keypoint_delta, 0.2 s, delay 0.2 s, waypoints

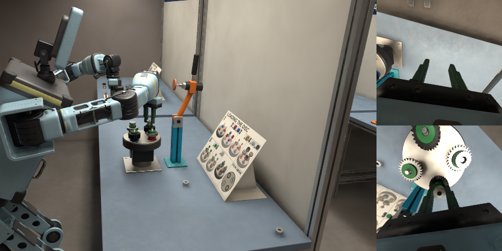R -159 502 1522, 0 100 0, -88 0 48, 29. L -380 465 1729, 1 100 0, -27 1 96, 48. Base. Camera 719, 2 32 95, 100 -6 0

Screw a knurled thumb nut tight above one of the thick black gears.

R500501500475500511528500488 L500500500
